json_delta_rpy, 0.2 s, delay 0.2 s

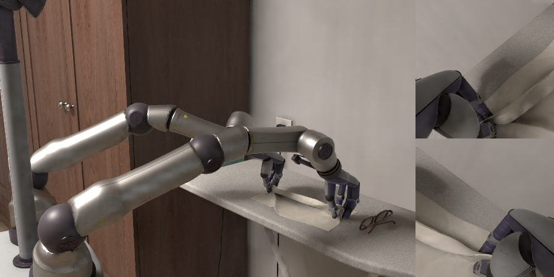R 763 -313 901, 2 0 -100, 99 13 2, 0, tips 17 37 137, 23 53 137, 5 51 137, -12 53 134. L 713 -63 904, 3 0 -100, -99 -13 -3, 0, tips 18 -37 137, 23 -54 138, 5 -54 137, -12 -53 134. Camera -211 -1342 1488, 46 85 -26, 88 -48 -1

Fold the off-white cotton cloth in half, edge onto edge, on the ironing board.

{"right": {"position": {"x": -0.4, "y": 0.2, "z": 12.5}, "rotation": {"roll": 0.2, "pitch": -1.9, "yaw": 0.0}}, "left": {"position": {"x": 2.8, "y": -0.1, "z": 12.2}, "rotation": {"roll": 0.3, "pitch": -1.3, "yaw": -0.1}, "thumb": {"thumb_x": 0.6, "thumb_y": -1.4, "thumb_z": -0.5}, "middle": {"middle_x": 0.0, "middle_y": 1.8, "middle_z": 0.4}}}
